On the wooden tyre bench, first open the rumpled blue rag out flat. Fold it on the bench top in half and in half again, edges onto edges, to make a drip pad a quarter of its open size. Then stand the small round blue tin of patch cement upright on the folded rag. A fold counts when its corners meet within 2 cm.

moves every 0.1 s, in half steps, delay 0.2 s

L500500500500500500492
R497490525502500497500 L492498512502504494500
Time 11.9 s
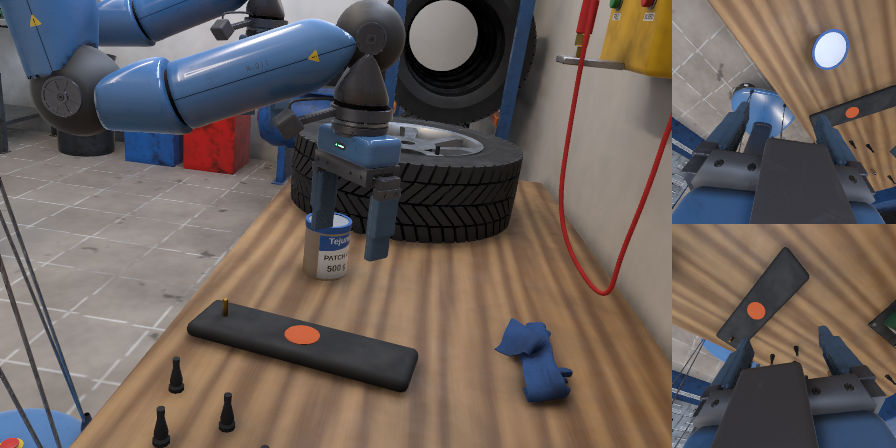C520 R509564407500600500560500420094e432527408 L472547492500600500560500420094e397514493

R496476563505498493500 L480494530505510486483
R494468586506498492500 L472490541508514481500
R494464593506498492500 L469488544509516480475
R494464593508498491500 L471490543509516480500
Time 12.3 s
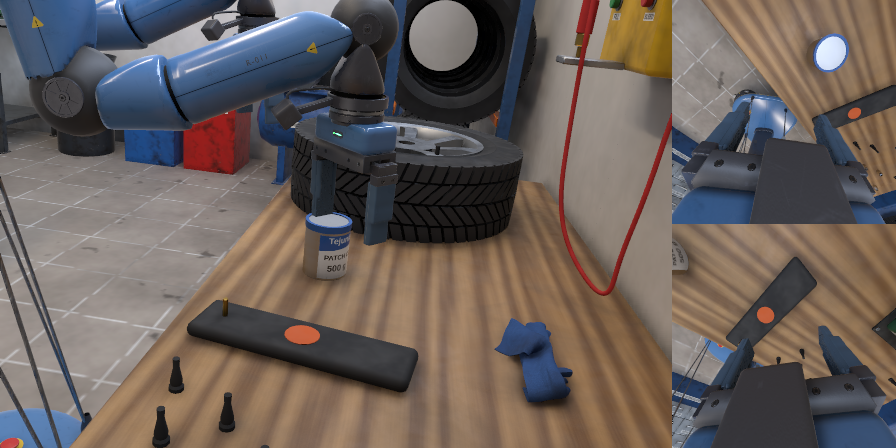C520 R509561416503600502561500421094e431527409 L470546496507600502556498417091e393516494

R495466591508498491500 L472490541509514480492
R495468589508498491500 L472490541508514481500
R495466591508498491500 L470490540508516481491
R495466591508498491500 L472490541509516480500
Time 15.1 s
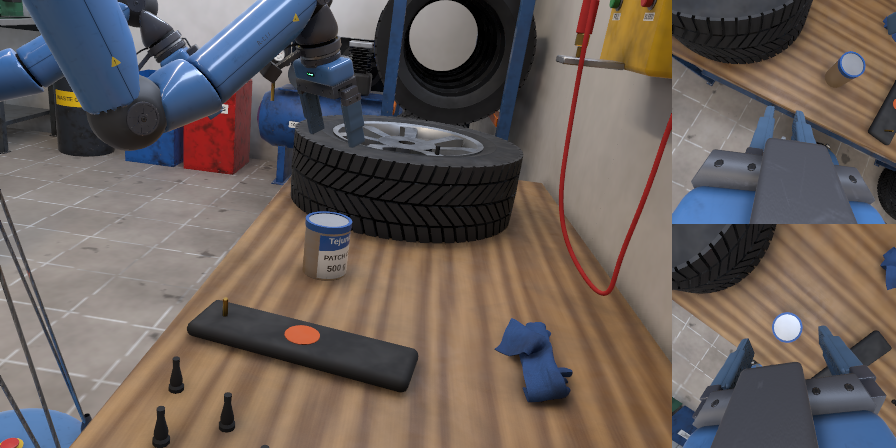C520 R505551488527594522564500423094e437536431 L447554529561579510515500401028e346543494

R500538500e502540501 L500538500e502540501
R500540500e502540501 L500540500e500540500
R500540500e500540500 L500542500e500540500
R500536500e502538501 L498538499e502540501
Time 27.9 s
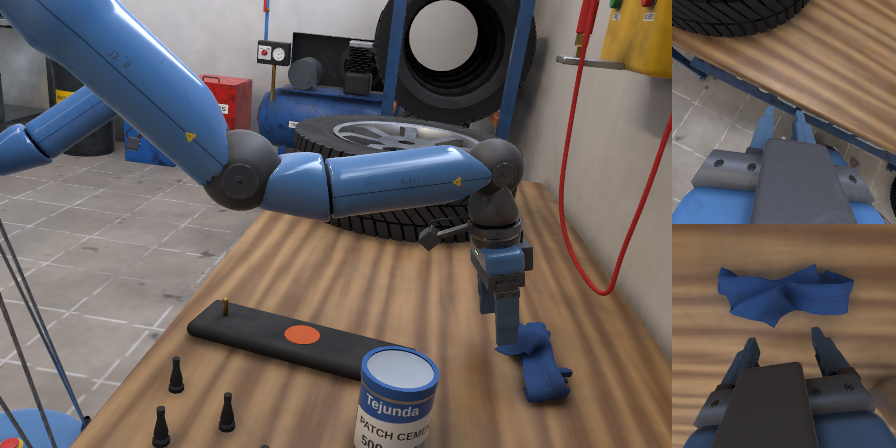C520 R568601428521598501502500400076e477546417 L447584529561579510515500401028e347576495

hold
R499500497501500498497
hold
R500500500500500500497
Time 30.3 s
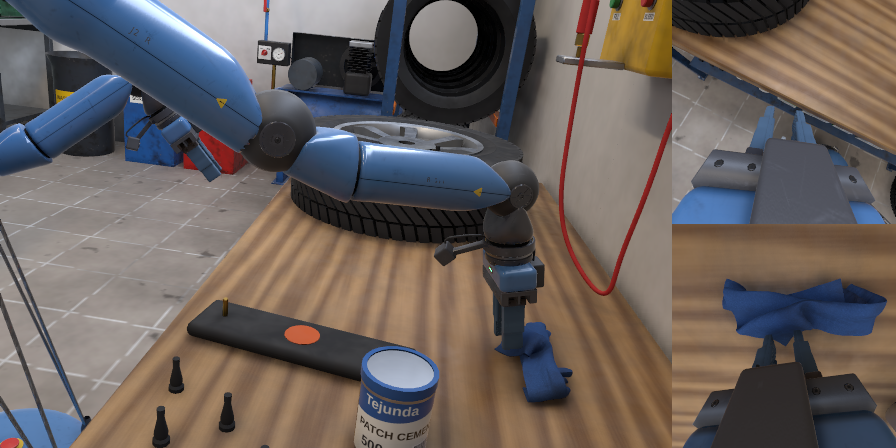C520 R574608432519598501504500400028e485536419 L447584528561579510515500401028e347576495

R500510500
R502510501
R500510500
R500510500
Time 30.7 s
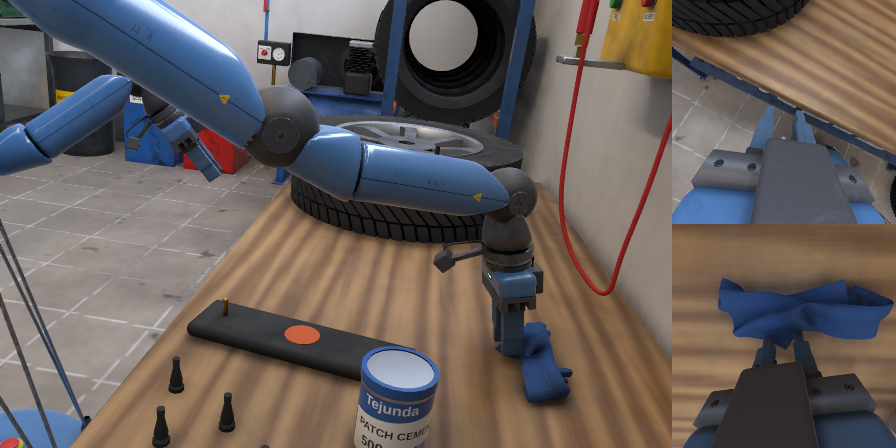C520 R574611431519598500504500400028e486534420 L447584528561579510515500401028e347576495

R500510500
R498500499
hold
hold
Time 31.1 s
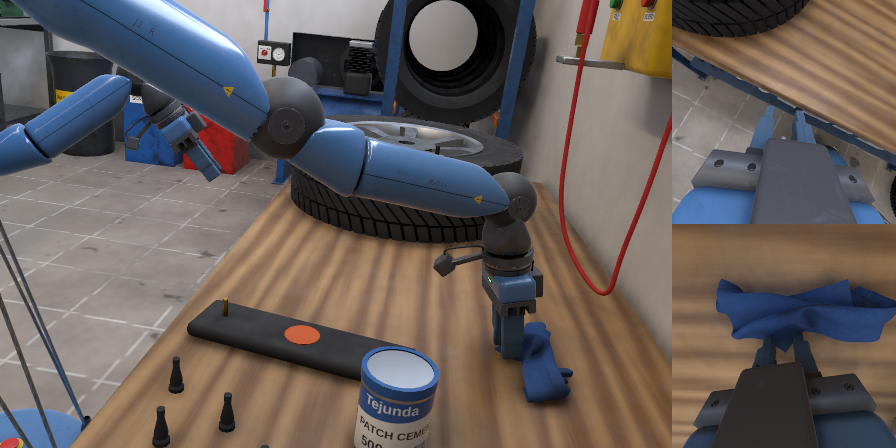C520 R574612432520598501504500400028e487531420 L447584528561579510515500401028e347576495

hold
hold
hold
R500502500
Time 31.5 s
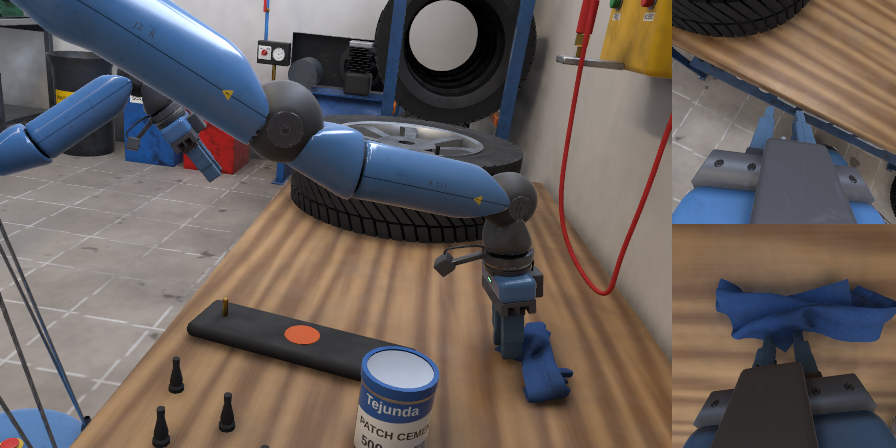C520 R574612431519598501504500400028e486533420 L447584528561579510515500401028e347576495

R500504500502500501497
hold
R500504500500500500497
R500504500500500500497
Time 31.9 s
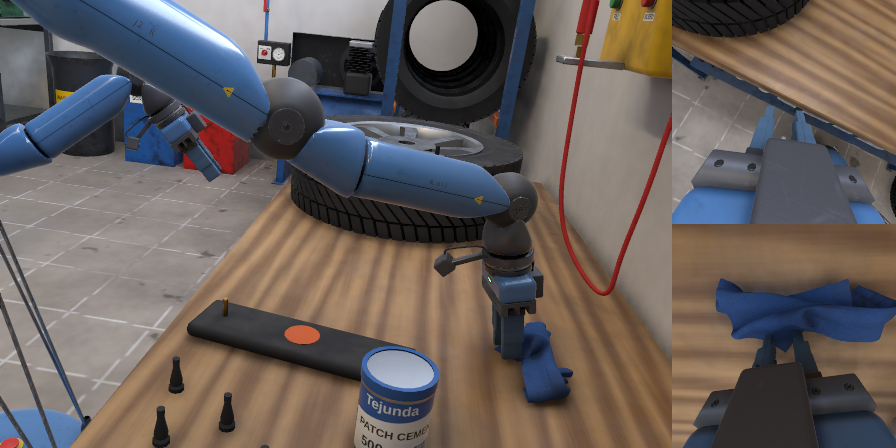C520 R574612431519598501504501400028e487532420 L447584528561579510515500401028e347576495

R498504499500500500497
hold
R498504499
hold
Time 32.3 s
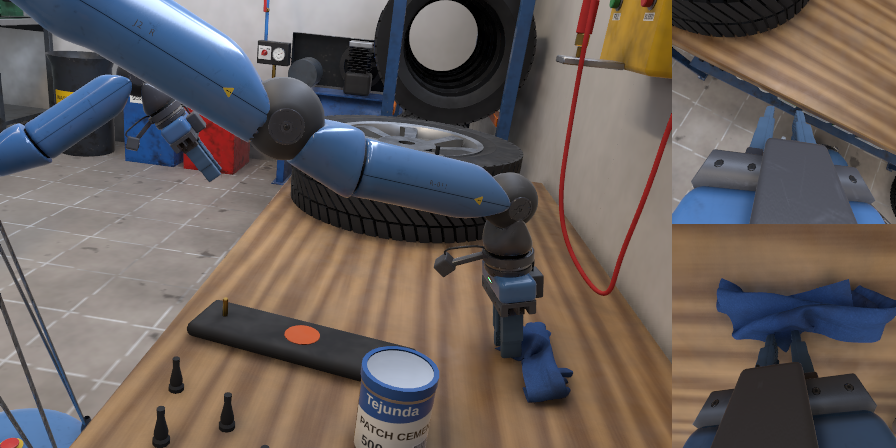C520 R574612432519598502504501400022e487532419 L447584529561579510515500401028e347576495

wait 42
R498504499499500502497
hold
hold
hold
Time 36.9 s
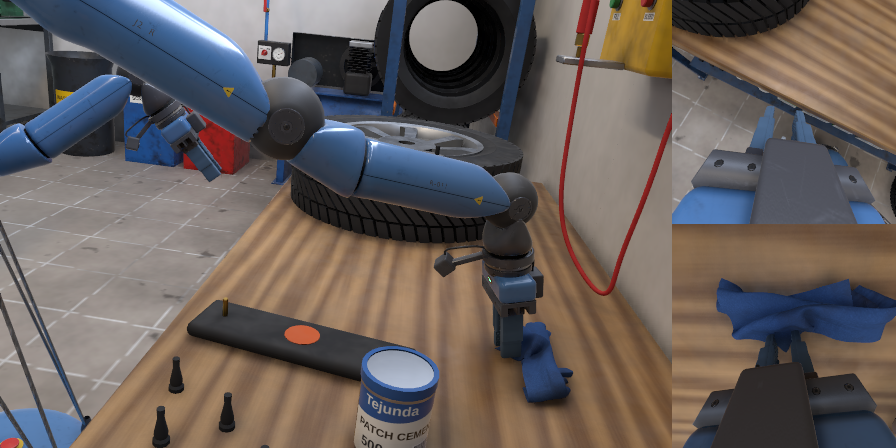C520 R574612432519598501504501400022e487531420 L447584528561579510515500401028e347576495

R498504499498500499497
hold
R498504499500500500497
hold
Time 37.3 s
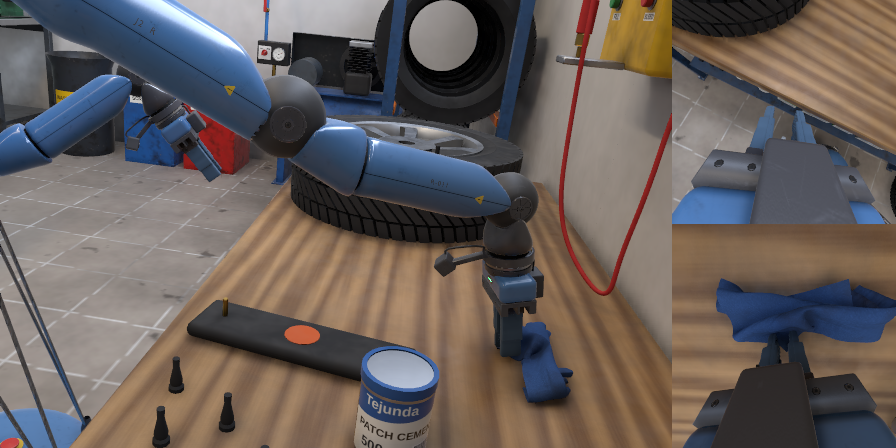C520 R574612432519598501504500400016e487532420 L447584528561579510515500401028e347576495

hold
R498504499500500500497
hold
R498504499499500502497
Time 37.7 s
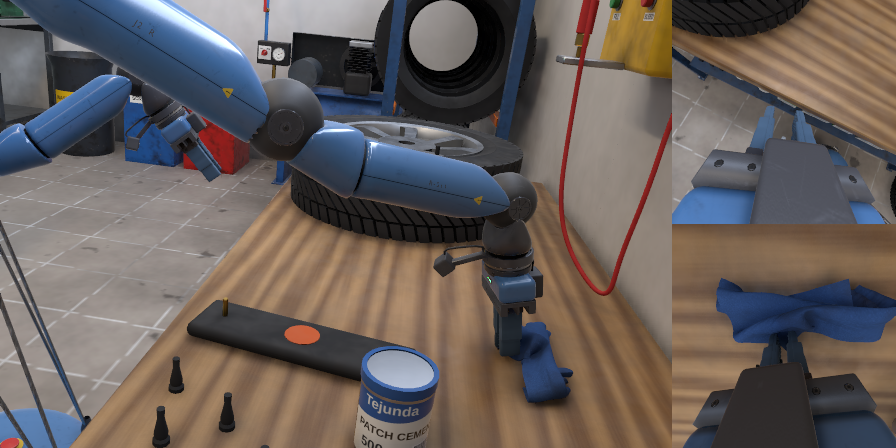C520 R574612432519598501504500400013e487532420 L447584528561579510515500401028e347576495

hold
R498504499500500500504
hold
hold
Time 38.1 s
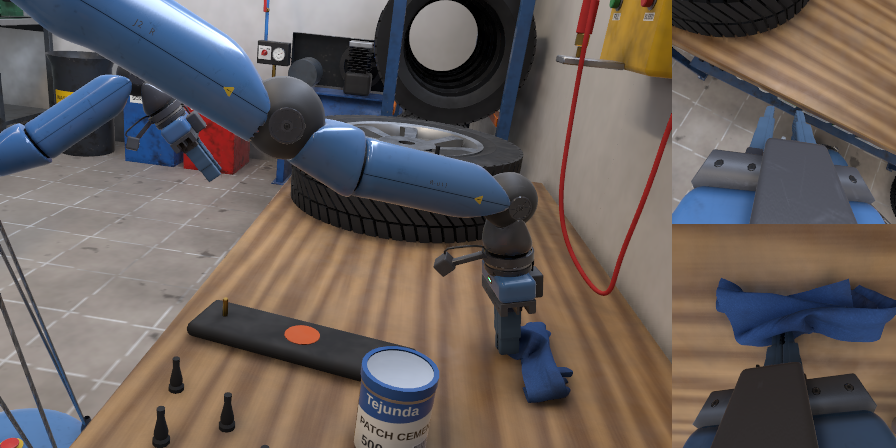C520 R574612432519598501504500400005e487532420 L447584528561579510515500401028e347576495

hold
R500504500500500500497
hold
hold
hold
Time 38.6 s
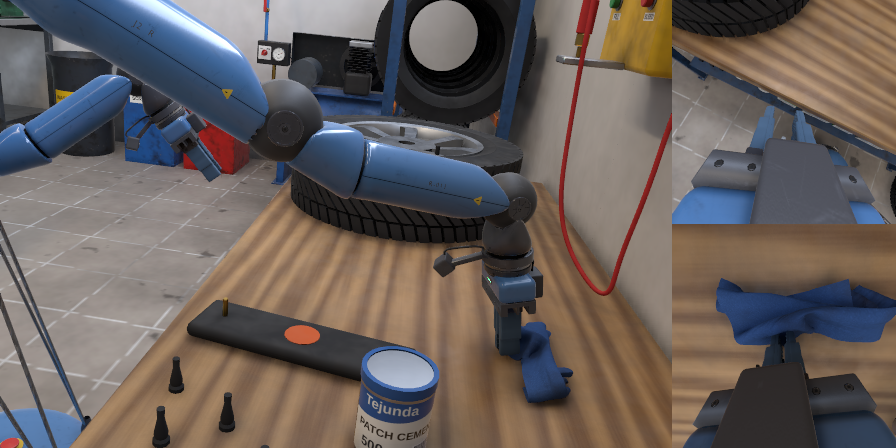C520 R574612432520598501504501400008e487532420 L447584528561579510515500401028e347576495

hold
R498504499
hold
hold
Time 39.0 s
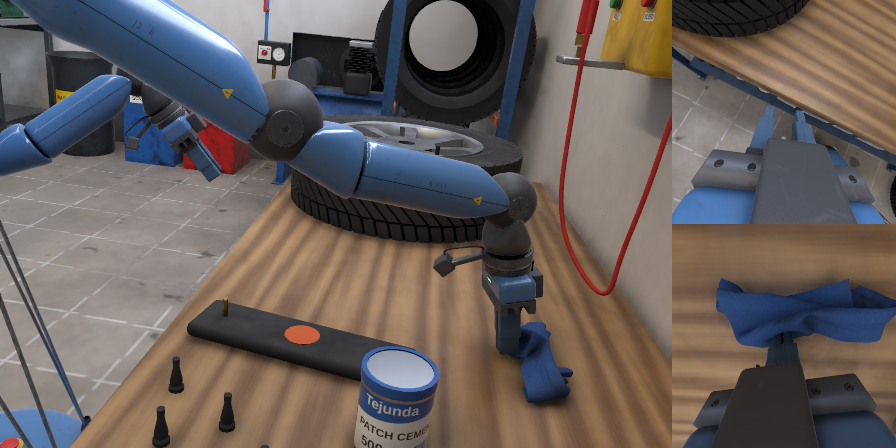C520 R574612432520598501504501400002e487532420 L447584528561579510515500401028e347576495

R498504499499500502497
hold
hold
R498504499500500500506
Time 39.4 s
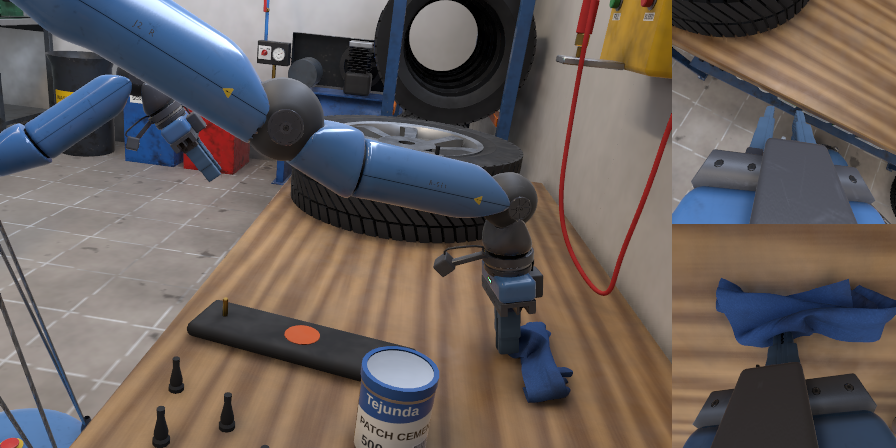C520 R574612432519598501504500400002e487532420 L447584528561579510515500401028e347576495

hold
hold
R497502501500502500500
R488492511500504500500
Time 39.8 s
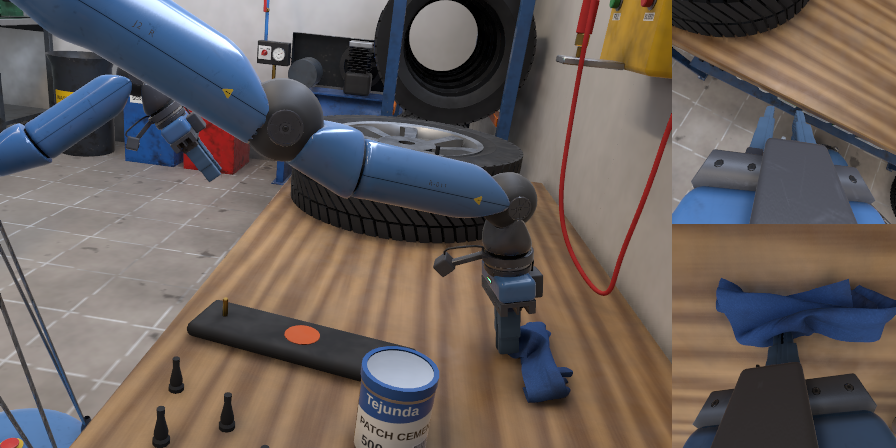C520 R574612432520598501504500400002e487532420 L447584528561579510515500401028e347576495

R475478522500508500500
R468466529498510499500
R463458533499512497500
R459456535499512497500
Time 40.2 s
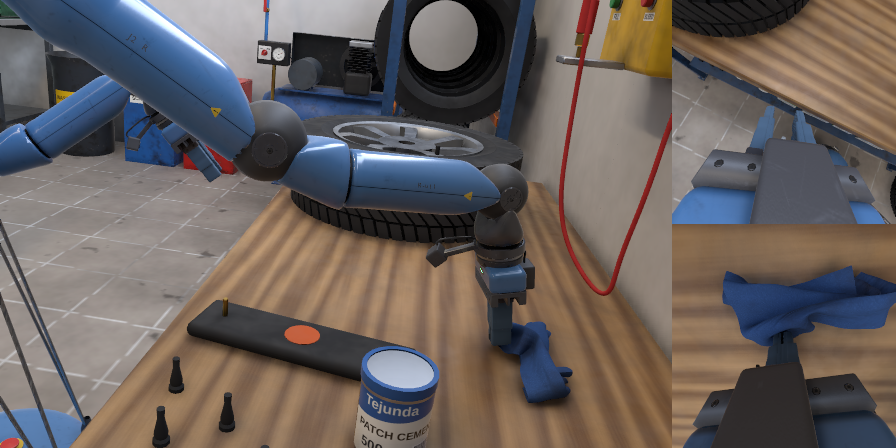C520 R571609435520598500499500400002e482539420 L447584528561579510515500401028e347576495

R459458535498512499500
R458462537500512500500
R457468538501512498500
R453476540499510497500
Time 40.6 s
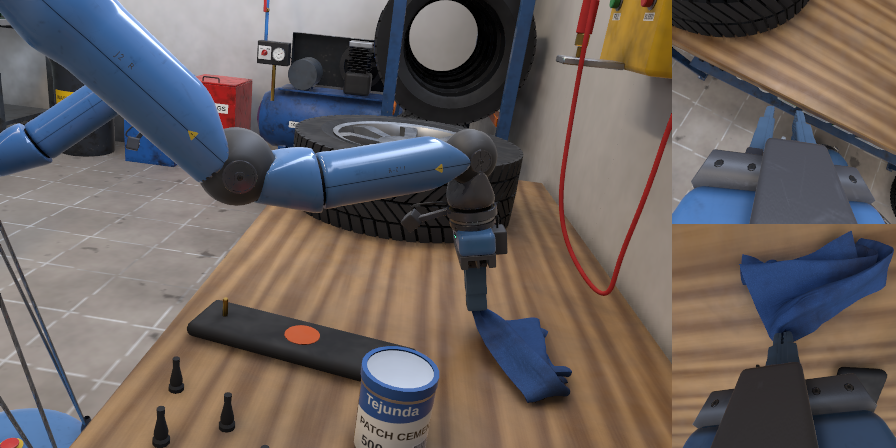C520 R562599442522598498490500400002e473549424 L447584528561579510515500401028e347576495

R449484542498510496500
R445490545498510496500
R442494545499508494500
R441496547499508494500
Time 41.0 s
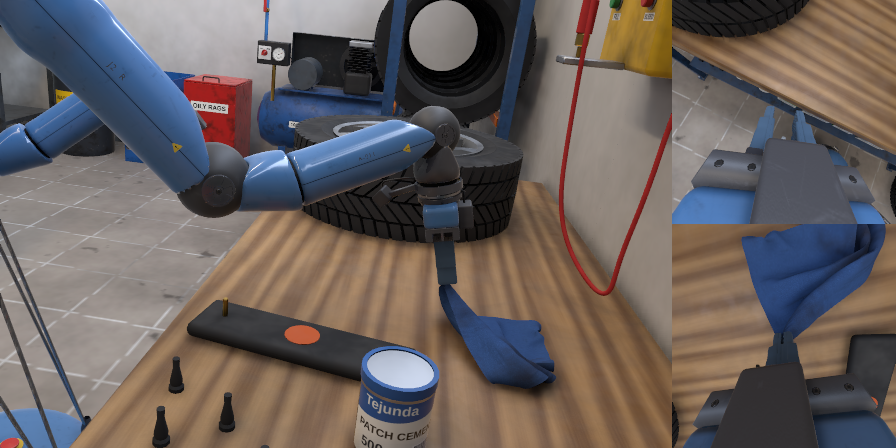C520 R551595451524597495482499402002e465555427 L447584528561579510515500401028e347576495

R443498548499508494500
R443498548498508496500
R440498548499508497500
R441496547499508494500
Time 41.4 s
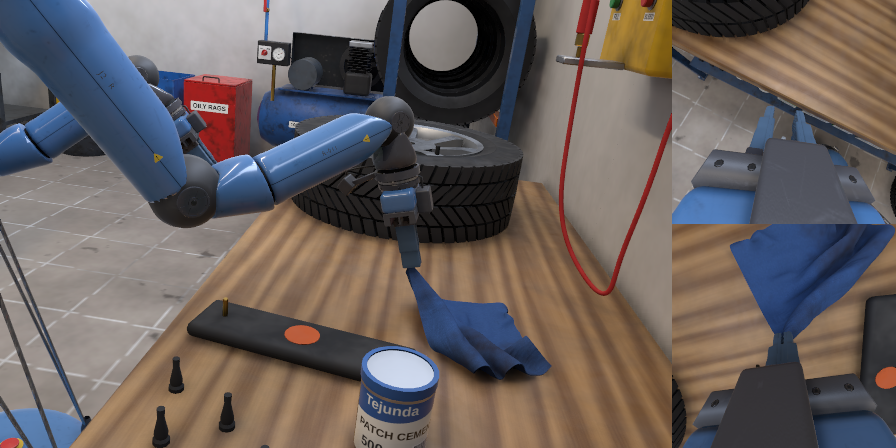C520 R538594462528596493476499403002e455561431 L447584528561579510515500401028e347576495

R442498545499508494500
R441500547499506494500
R441500547498506496500
R439502546499506497500
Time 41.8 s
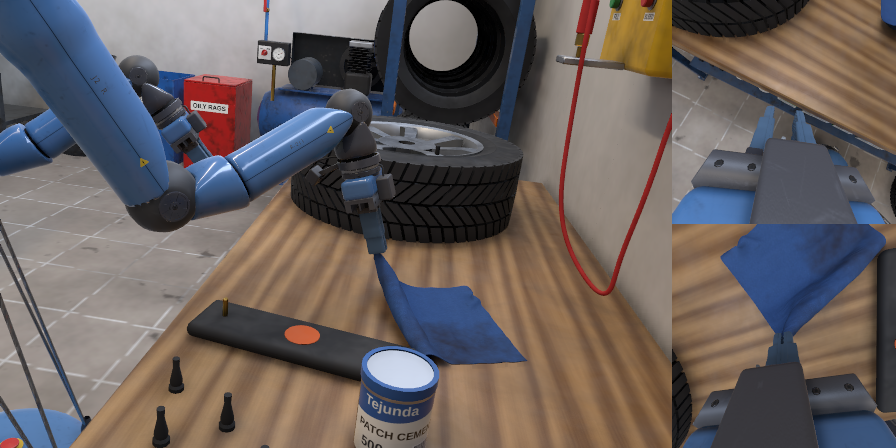C520 R525593472531595490470500405002e446564434 L447584528561579510515500401028e347576495

R441502544499506497500
R441504544498506496500
R439504546498504496500
R439504546498504496500
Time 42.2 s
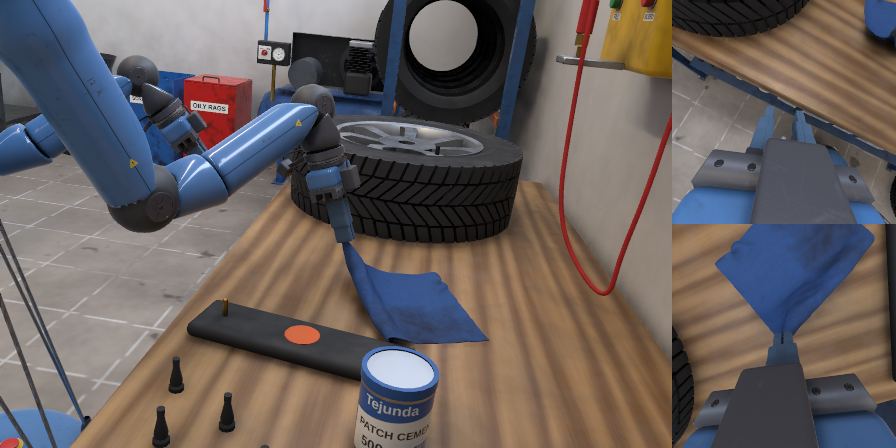C520 R511594482533593487466499406002e439566436 L447584528561579510515500401028e347576495

R441504544501504496500
R439504543501504496500
R438504545498506496500
R452504535
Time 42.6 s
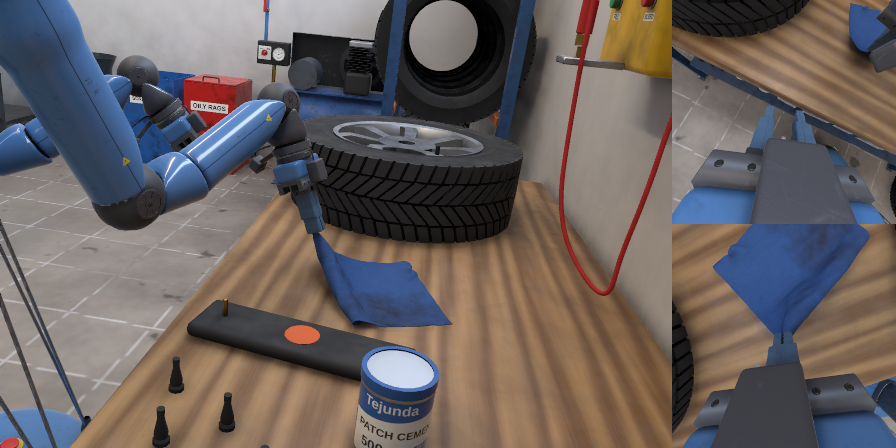C520 R498595492536592486463500407002e433567439 L447584529561579510515500401028e347576495

R476500517
R495500504
hold
hold
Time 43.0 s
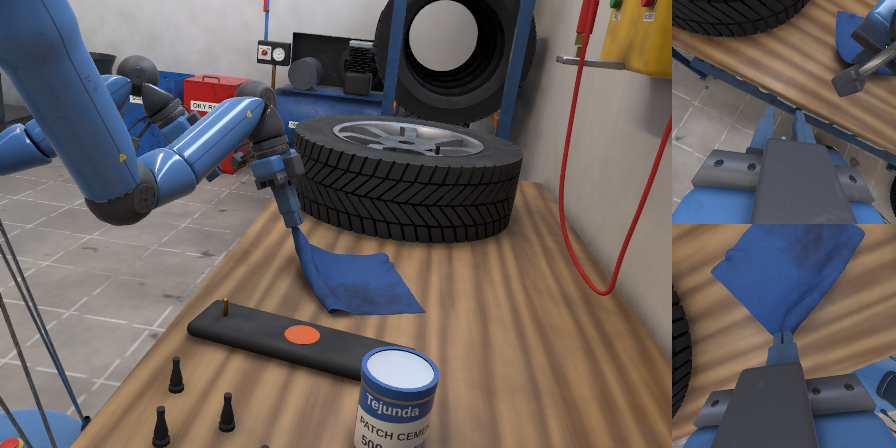C520 R490595498537591484461499408002e430567442 L447584529561579510515500401028e347576495

hold
R497502501502502501500
R486524503506506512500
R476548503512512525500
R473554503514514529500
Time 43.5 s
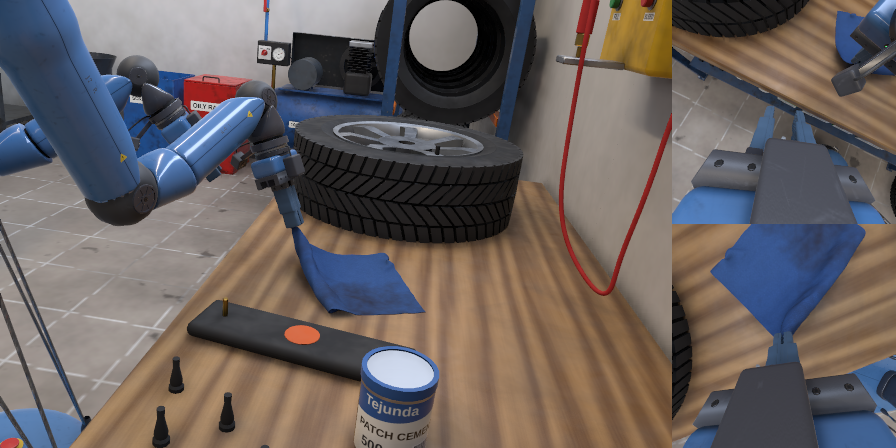C520 R490596498537592484460500408002e430567442 L447584529561579510515500401028e347576495

R473550503515512525500
R479542502510506514500
R486534503504502505526
R493518503
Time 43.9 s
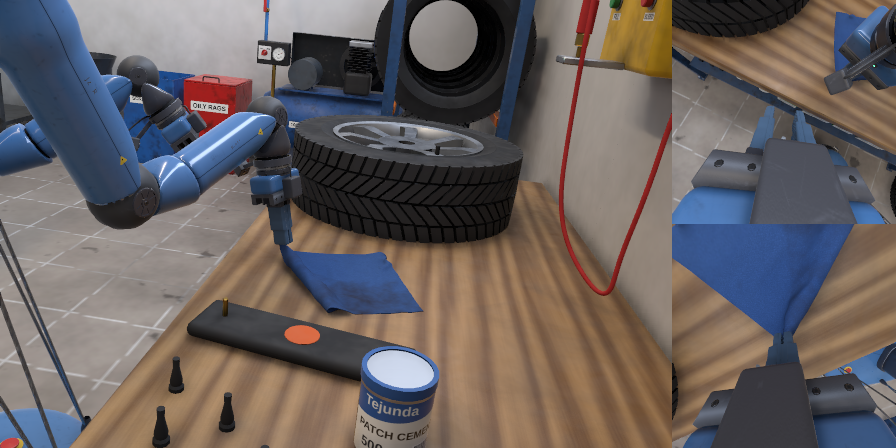C520 R484606499518598490452500412002e431568440 L447584528561579510515500401028e347576495

R497506501
hold
hold
hold
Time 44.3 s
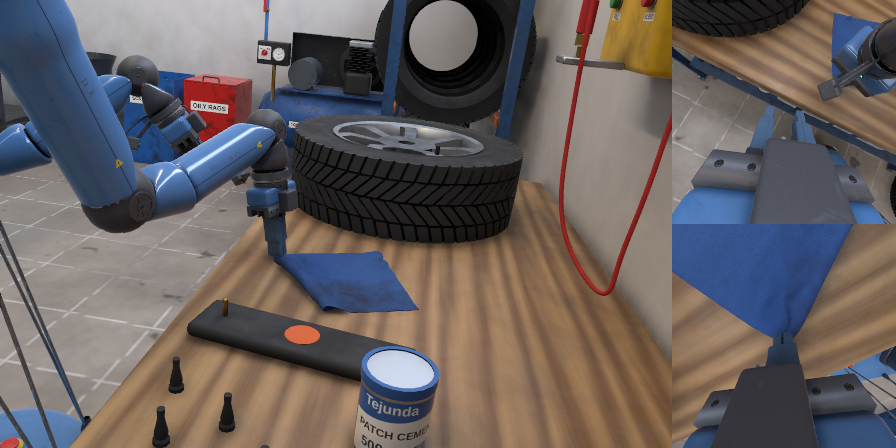C520 R482611500516598492451501413003e430568439 L447584529561579510515500401028e347576495

R500494500
R503466502
R509438504500498500500 L501500498
R524438504499486497500 L505502493501506503500
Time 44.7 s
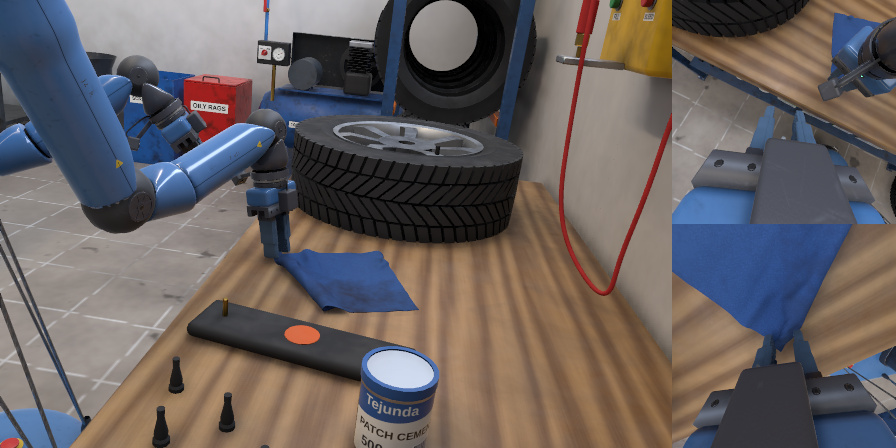C520 R482611499516598492451501413028e430568439 L447584528561579510515500401028e347576495

R540456506497474493500 L511504488500510507500
R555470504497462491500 L517508483499514509500
R564480505498454489500 L519510479499518512500
R567484505498450489500 L519510479501520513500
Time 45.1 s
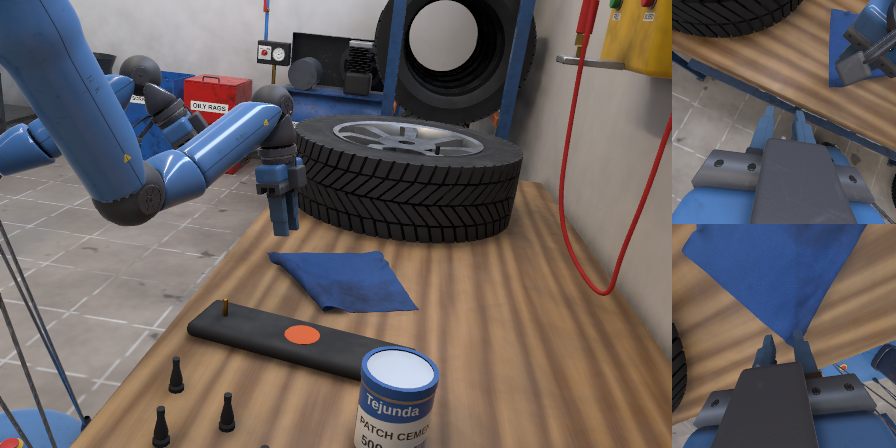C520 R487599501519598493461501408028e433566442 L448584527559580507512501401028e349576496

R567484505498450489500 L519510479499520512500
R565488508500450490500 L521512476499518512500
R564492510500450490500 L525514474499518512500
R563498511498450492500 L532518471503522514500
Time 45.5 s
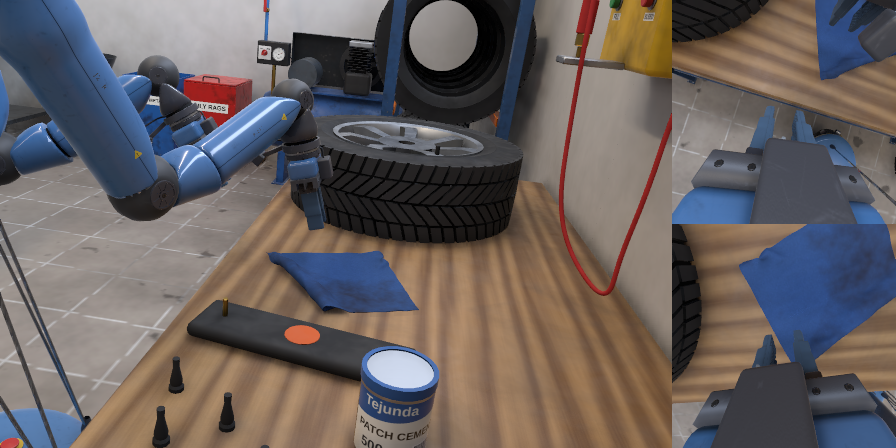C520 R502595502528596500497501400028e438564443 L452587523553585499497501400028e356575498

R560504512498450496500 L538522466505524518500
R556512514496450502500 L548528458507526522500
R553518515495450507500 L557532452509528523500
R553522515494450508500 L563534451509528523500
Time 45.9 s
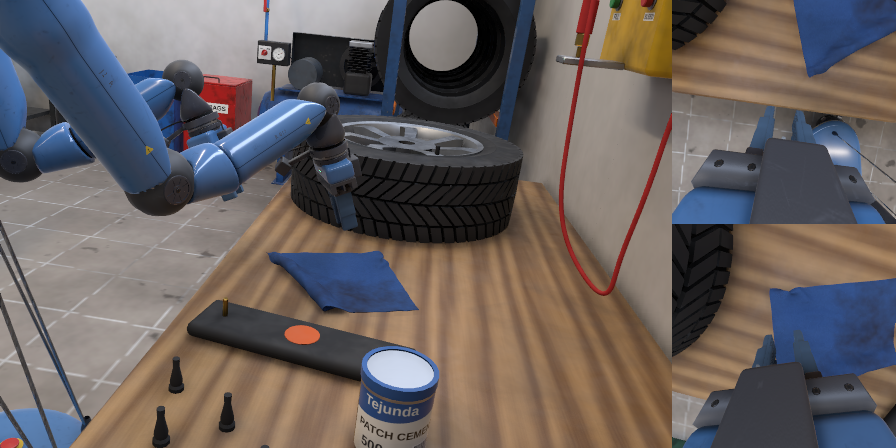C520 R516595504531595511534500406028e444562443 L459591516542590493481501402028e366573500

R551524514495450507500 L561536450507528525500
R550524515495450507500 L560534452507528525500
R546522515495454507500 L556530454507526522500
R528512509498472503500 L534518472504516512500
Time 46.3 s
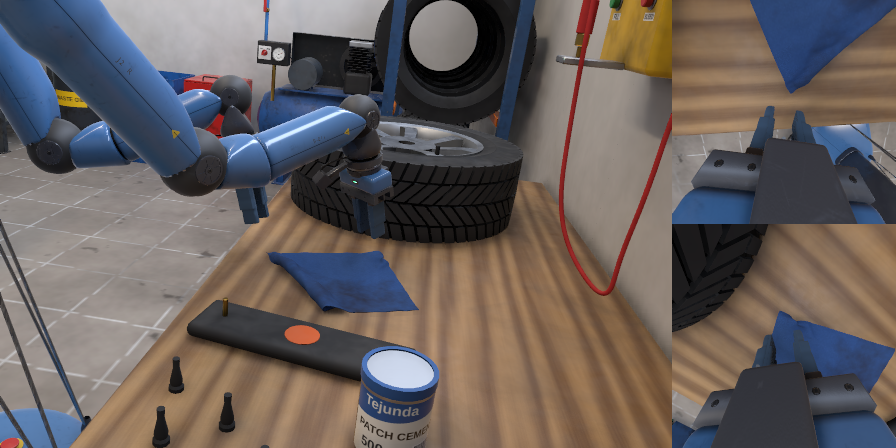C520 R528600508520596517567499426028e455554447 L473599505523597492460501408028e384567499

R508504503499490502500 L511506491
R498498499500498500500
L497498501501500498500
R498500499
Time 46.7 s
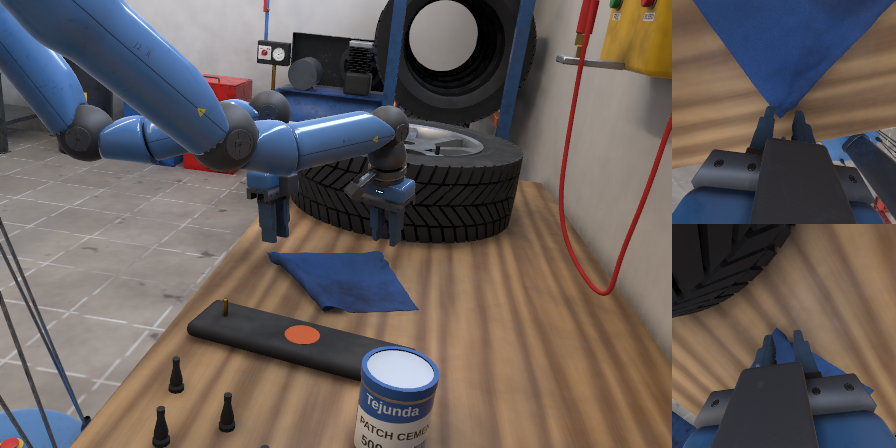C520 R534603510513597518582500443028e463545450 L481603499511599493449499414028e396560498

L500500500
R499504502 L499502502
R493516510 L495516507
R489530516 L492530512
